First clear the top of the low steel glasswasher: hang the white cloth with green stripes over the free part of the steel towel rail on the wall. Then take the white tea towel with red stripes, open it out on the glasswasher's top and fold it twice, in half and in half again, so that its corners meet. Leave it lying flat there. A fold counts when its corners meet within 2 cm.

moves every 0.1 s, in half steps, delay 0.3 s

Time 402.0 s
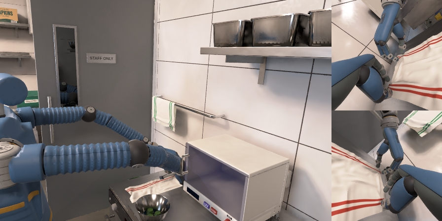C513 R542700593535591522499477597026t527548698i537600700m507601699r478601694e471591465 L523700631534591523408527529027t527452698i537399699m507399700r478398693e375593617

R488470482511522516500t500498500i500499500m500499500 L475468495485484497500t500498500i500502500m500505500r500503500
R486480478514528520500t500505498i500496498m500497499 L470480494481480496500t500496499i500503499m500501499
R485486476516532521500t500502500i500497500m500498500 L468486494478476494500t500499500i500501500m500502500r500502500
R485488476516534521500t500506498i500496499m500498499 L466488494476476494500t500496498i500503499m500502499
R485490476516534521500t501514496i500492498m500496499e508512480 L466490494475476495500t501489497i500506498m500505499
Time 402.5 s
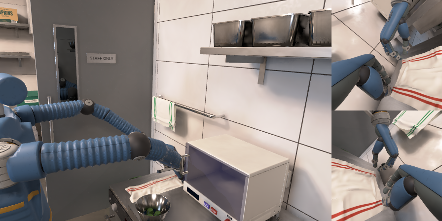C513 R539692589529593525518469593009t527558697i537593699m507593699r478593694e473582459 L517692630535592517407533514007t527441697i537409699m507407699r478407693e371582622

R486490478514530520500t500499501i500500501m500500501e508518478 L471490496477480496500t500499500i500501500m500499500
R488492480512526518500t500501500i500499500m500499500e505516485 L475492497481482498500t500497500i500501500m500501500
R491494485509518513500t499492503i500503501m500502501e504518497 L481494496485486499500t499508502i500496501m500498501
R494494491508512509500e501512504 L485494497490490500500t499505502e500516502
R495496495503506505500i500503501e498512513 Li500497501e506520499
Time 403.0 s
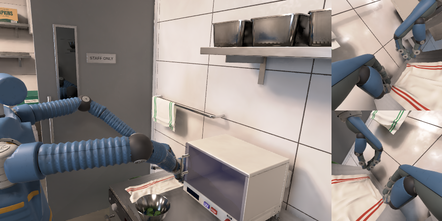C513 R536690585522593529544464582001t527562696i537590699m507591699r478593694e475582449 L512690628537593508408538493001t527437696i537412699m507409699r478407693e364580628

hold
L496498501
hold
hold
hold
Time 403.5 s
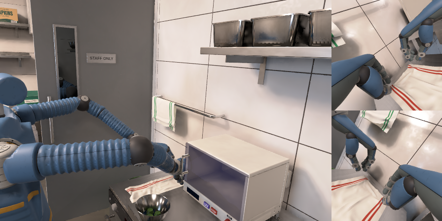C513 R535690584520593531550463578008t526558698i537592700m507592700r478593694e476582447 L510690628537593505408537487008t526442698i537408700m507408699r478407693e362580630

hold
L496496501
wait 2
R488494492498502500500t500497500i500503500m500503500r500503500 L488494492500498500500t500503500i500497500m500497500r500497500
R478492484496504503500 L477492486498496502500
R462486471495508505500 L458486474497492507500
R449484459491512508500 L442482465496490513500
R433478448488514511500 L425476452495486517500
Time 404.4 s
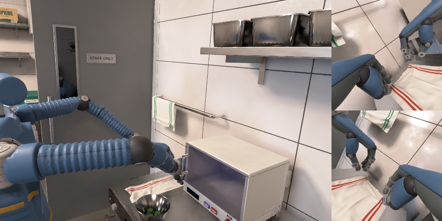C513 R535689584520593531551464578011t526556698i537593700m507593700r478594694e476580447 L509689628537593505408537487011t526443698i537407700m507406699r478406693e361578630

R423478440484518513500 L414476446496484521500
R417478433481518516500 L406476445494482524500
R415480431481518516500 L406478445494482524500
R417480431479518516500e455394540 L404478446495482525500
R417480433479518516500e453402542 L405478443493484526500
